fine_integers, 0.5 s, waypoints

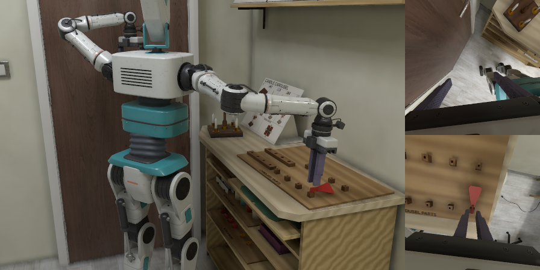R 15 -730 921, -6 5 -100, -59 -81 -1, 20. L 262 326 1200, 0 0 -100, 0 -100 0, 128. Base. Camera -1308 -1155 1492, 79 53 -29, 56 -83 -1
1479,-73026,92059,-29536,9672,1183,2039,26213,32639,120036,31413,2,8,12800,0,0,0

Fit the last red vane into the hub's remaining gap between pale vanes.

1874,-73136,91473,-29583,9664,1186,2039,26227,32641,120063,31416,2,2,12800,-8,1,-2
